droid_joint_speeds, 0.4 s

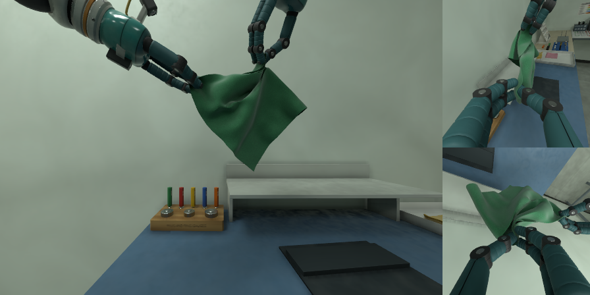R joints 110 53 -45 85 94 -98 -54, 517 -88 1307, 43 32 -85, -45 89 10, 0, tips 0 -6 147, 12 5 147, -12 5 148. L joints 127 81 -103 118 133 -15 61, 490 55 1238, 47 -80 -37, -88 -43 -18, 0, tips 0 6 146, 12 -5 148, -12 -5 148. Torso joints 481. Base. Head 0 0. Camera 198 0 1110, 100 0 0, 0 -100 0

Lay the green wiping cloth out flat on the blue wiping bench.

[-0.15, 0.10, -0.02, 0.20, 0.03, 0.16, -0.21, 1.00, 0.000, 0.000, 0.000, 0.000, 0.000, 0.000, 0.000, 0.000, 0.000, 0.42, -0.20, -0.12, -0.29, -0.13, -0.78, 0.27, 1.00, 0.000, 0.000, 0.000, 0.000, 0.000, 0.000, 0.000, 0.000, 0.000, 0.002, 0.000, 0.000, 0.000, 0.00, 0.00]
